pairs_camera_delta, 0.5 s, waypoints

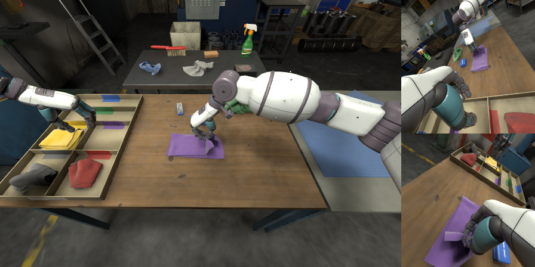R 28 11 674, 24 63 74, -97 10 24, 0, tips 23 52 151, 31 71 154, 6 68 152. L -450 -29 562, 0 63 77, -91 32 -26, 41, tips 21 -27 154, 30 -89 155, 6 -89 155. Base. Head 0 50. Camera 1410, 0 -64 -77

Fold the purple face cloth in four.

R: position x=+25 y=+10 z=+12 rotation rx=+0.4 ry=-3.8 rz=+5.4 thumb thumb_x=+2 thumb_y=+22 thumb_z=-9 index index_x=-1 index_y=-17 index_z=-7 middle middle_x=+0 middle_y=-4 middle_z=-2 | L: position x=+1 y=+0 z=+1 grip=-1 thumb thumb_x=+0 thumb_y=+0 thumb_z=+0 index index_x=+0 index_y=+0 index_z=+0 middle middle_x=+0 middle_y=+0 middle_z=+0 | base forward=+0 left=+0 turn_left=+0.0 | head pan=-0.1 tilt=-0.1
